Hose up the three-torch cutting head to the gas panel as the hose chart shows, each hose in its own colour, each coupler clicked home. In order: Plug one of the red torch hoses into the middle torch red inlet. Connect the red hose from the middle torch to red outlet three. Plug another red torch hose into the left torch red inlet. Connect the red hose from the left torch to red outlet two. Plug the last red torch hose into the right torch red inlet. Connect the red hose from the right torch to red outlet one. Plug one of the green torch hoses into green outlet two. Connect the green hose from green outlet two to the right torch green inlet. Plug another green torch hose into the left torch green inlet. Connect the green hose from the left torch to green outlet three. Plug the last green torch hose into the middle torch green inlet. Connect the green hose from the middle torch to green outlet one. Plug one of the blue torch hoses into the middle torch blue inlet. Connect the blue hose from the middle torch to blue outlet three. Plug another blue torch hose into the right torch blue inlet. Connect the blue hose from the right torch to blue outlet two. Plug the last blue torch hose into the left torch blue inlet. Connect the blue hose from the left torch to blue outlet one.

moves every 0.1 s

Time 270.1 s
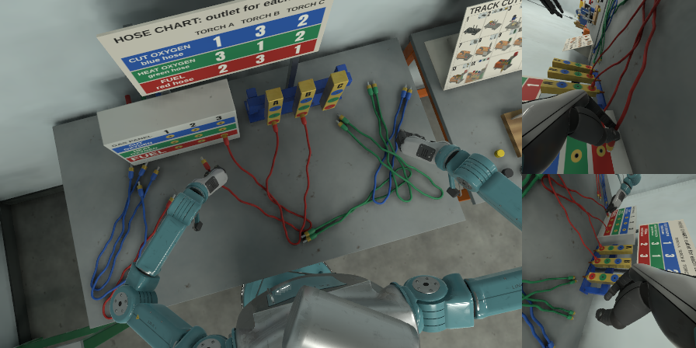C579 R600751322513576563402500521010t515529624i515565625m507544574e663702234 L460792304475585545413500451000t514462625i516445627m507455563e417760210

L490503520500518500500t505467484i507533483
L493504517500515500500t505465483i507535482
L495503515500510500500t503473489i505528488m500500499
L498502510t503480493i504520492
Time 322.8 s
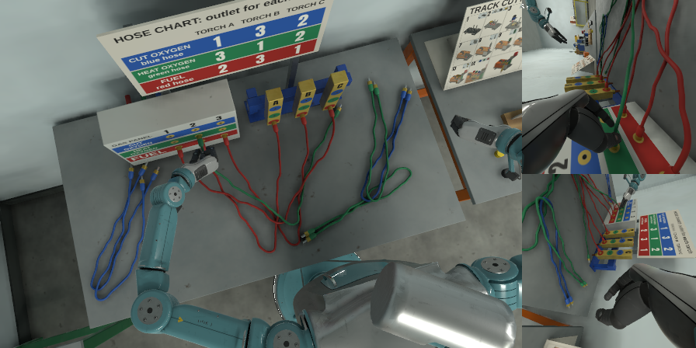C579 R638751333513576563402500520010t515529624i515565625m507544574e701701245 L456779317481568571403500474009t515469624i515435626m507456571e440728210

Lt500502500i500501500m500500502
hold
Lt500499500m500500502
R498501500500499500500t500494500i500506500 L501498498i500501500
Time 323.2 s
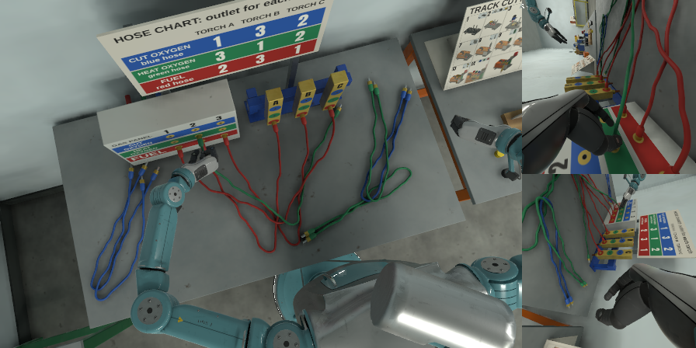C579 R638751333513576563402500520010t515529624i515565625m507544574e701701245 L456779317481568571403500474011t515471624i515436626m507456573e440728210

R493505501501496500500t500489500i500511500 L502494494
R486512503504492499500t500484500i500516500 L503487486500499500500
R476522505510488498500t500482500i500518500 L505478474499496499500
R466531506514485497500t500485500i500515500 L501471464498491499500
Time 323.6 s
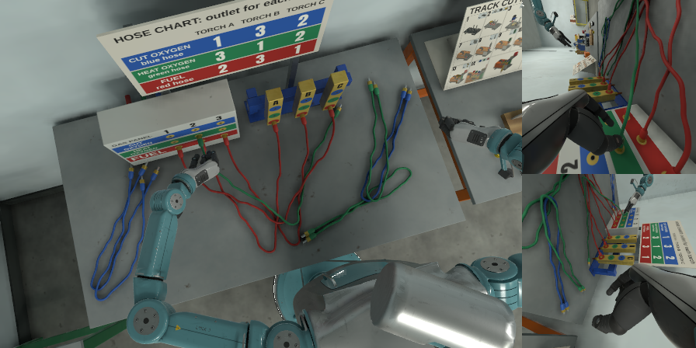C579 R632756334507572569400501510033t515514624i515580625m507544574e701707249 L457774311479568570404500472010t515471624i515436626m507457574e438725203

R459536507517483498500t500490500 L493467456496486499500
R456538509517483499500 L488465454496483498500
R454540510514483500500 L488466454496481497500
R453541513508483500500 L488468458496481497500
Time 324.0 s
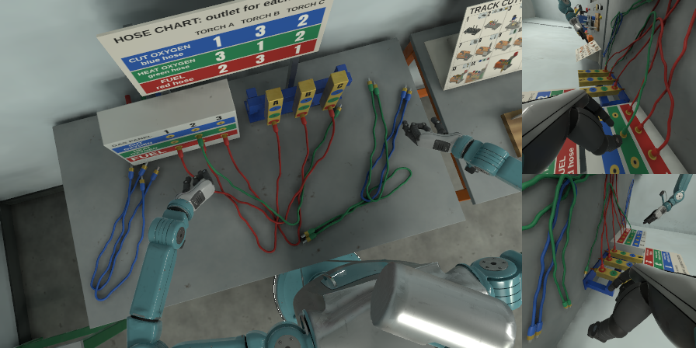C579 R613771338489555583401503485047t515504624i515589625m507544574e697730259 L453760292466572560413500450010t515471624i515436626m507457574e439718182

R454540517501484499500 L488474465495481497500
R454539521496484497500 L489482474496484497500
R453539522492483495500 L492489483497489498500e504502485
R456535520490483494500 L495494490499494498500e502503491
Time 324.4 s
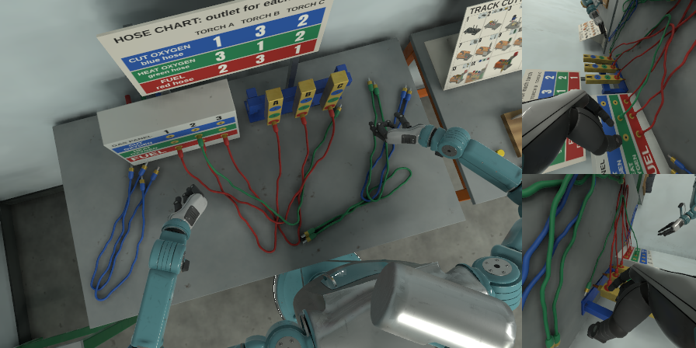C579 R593789346472558576407505462047t515504624i515589625m507544574e681749274 L448751279456576548426500432010t515471624i515436626m507457574e441717171

R465529519491484494500 L498498496499497499500
R475520516495487496500
R485514509498491498500 L501500499500500500500
R493508505500495499500
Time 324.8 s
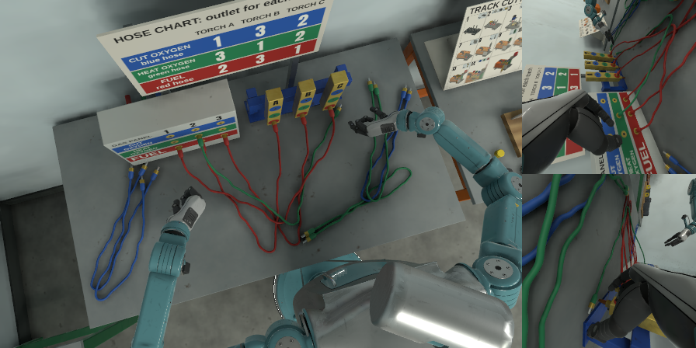C579 R581799352462567564417506445047t515504624i515589625m506544574e664756284 L447751278455577546428500430010t515471624i515436626m507457574e442717170

R499503502500498499500 L500500500
hold
hold
hold
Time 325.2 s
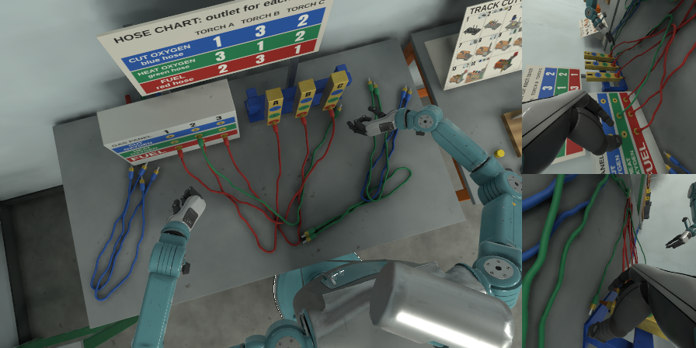C579 R581799353461567563418507443047t515504624i515589625m507544574e663756284 L447751278455577546428500430010t515471624i515436626m507457574e442717170

R487512512
R475523522
R471522522e456505513
R476513517
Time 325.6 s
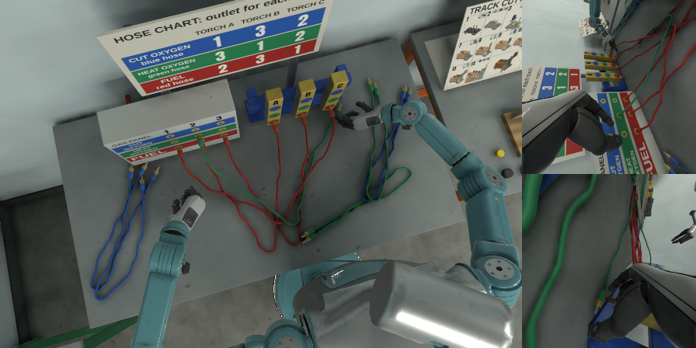C579 R571806360461567563418506443047t515504624i515589625m506544574e650758288 L447751279455577546428500430010t515471624i515436626m507457574e442717170

R483510511
R491512505
R504508498
R515503492
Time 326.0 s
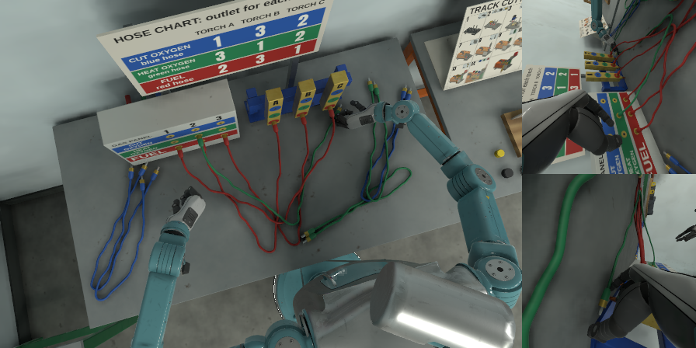C579 R570810361461567563418507443048t515504624i515589625m506544574e644759289 L447751278455577546428500430010t515471624i515436626m507457574e442717170

R522500490
R523500490
R521500491
R520501491
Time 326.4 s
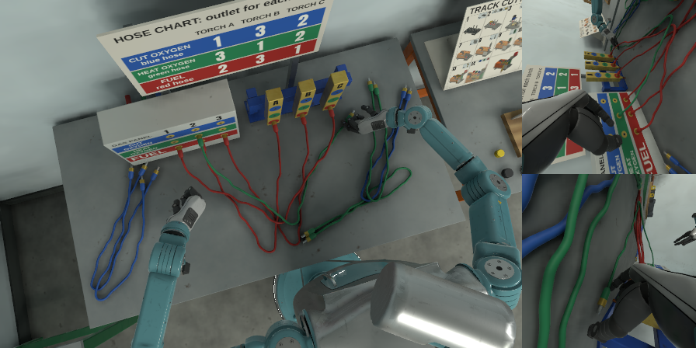C579 R579810357462567564418507443048t515504624i515590625m506544574e654760285 L447751278455577546428500430010t515471624i515436626m507457574e442717170

R520501491
R519500491
R511491496
R502481500
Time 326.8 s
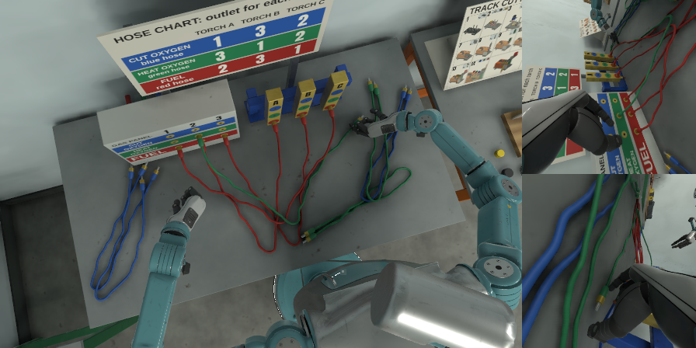C579 R585809354461567564418507443048t515504624i515590625m506544574e661759282 L448751278455577546428500430010t515471624i515436626m507457574e442717170

R499473501e509486505
R500473500
R501482500
hold
